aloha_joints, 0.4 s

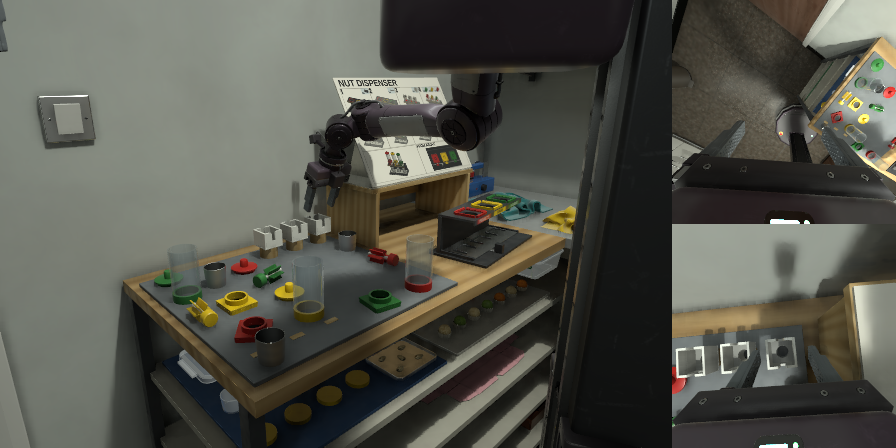R joints 0 31 30 74 -48 -54 50, 463 -576 111, 34 -19 -92, -49 -87 0, 68. L joints 127 34 -119 91 -84 30 141, 519 202 458, 0 0 -100, 0 -100 0, 110. Torso joints 941. Base. Camera 27 487 411, 33 -90 -30, -94 -34 -1
[2.223, 0.596, -2.073, 1.593, -1.458, 0.521, 2.462, 1.00, -0.008, 0.533, 0.518, 1.295, -0.840, -0.944, 0.867, 0.61, 0.941, 0.000, 0.000, 0.000]

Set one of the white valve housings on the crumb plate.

[2.222, 0.596, -2.073, 1.593, -1.458, 0.521, 2.462, 1.00, -0.009, 0.537, 0.456, 1.231, -0.754, -0.881, 0.815, 0.61, 0.941, 0.000, 0.000, 0.000]
